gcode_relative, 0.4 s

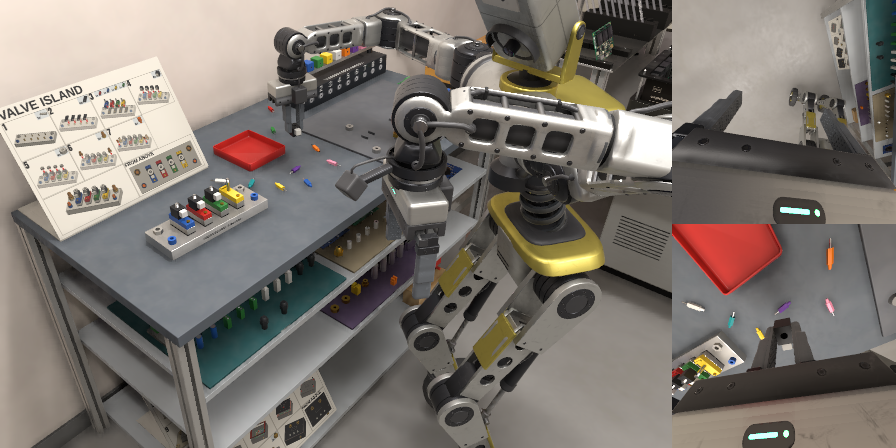R 427 -393 129, 0 0 -100, -94 -34 0, 21. L 385 382 317, 0 0 -100, 0 -100 0, 110. Base. Camera 597 953 805, -16 -79 -59, -98 20 1

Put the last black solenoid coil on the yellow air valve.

T1 G91 G1 X72.1 Y61.6 Z7.0 A-0.2 B0.1 C6.9 S15.3
